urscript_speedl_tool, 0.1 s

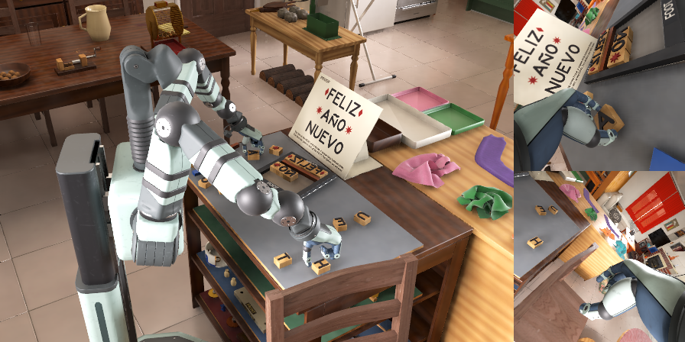R 145 831 901, 0 100 0, 93 0 38, 30, tips 12 10 105, 13 68 105, 6 36 62, -8 34 55. L -9 1075 1737, -1 100 0, -100 -1 -6, 23, tips 12 -15 104, 13 -64 105, 5 -37 56, -9 -34 51. Base. Camera 1108, 0 55 83, 100 0 0

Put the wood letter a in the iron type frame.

speedl(in_tool([0.000, 0.000, 0.000, 0.00, 0.00, 0.00]), a=5) # right
rq_move(159) # right
set_thumb([0.000, 0.000, 0.000]) # right
set_index([0.000, 0.000, 0.000]) # right
set_middle([0.000, 0.000, 0.000]) # right
set_ring([0.000, 0.000, 0.000]) # right
speedl(in_tool([0.005, -0.003, -0.059, 0.00, 0.00, 0.00]), a=5) # left
rq_move(227) # left
set_thumb([0.000, 0.000, 0.000]) # left
set_index([0.000, 0.000, 0.000]) # left
set_middle([0.000, 0.000, -0.010]) # left
set_ring([0.000, 0.000, 0.000]) # left
set_base([0.000, 0.000, 0.00])
